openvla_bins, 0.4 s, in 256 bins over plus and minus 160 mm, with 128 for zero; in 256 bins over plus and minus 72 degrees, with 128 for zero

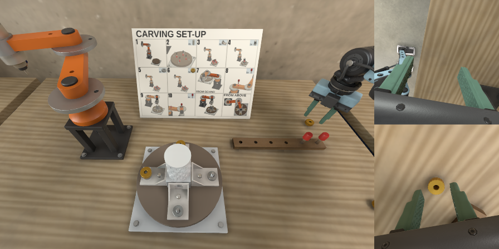R 453 -29 579, 0 64 77, 70 55 -46, 40. L -480 129 234, -1 64 77, 2 -77 64, 68. Base. Head 0 50. Camera 469, 0 -64 -77

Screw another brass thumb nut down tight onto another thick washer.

127 139 141 128 128 128 94 128 128 128 128 128 128 157 128 128 128 128 128
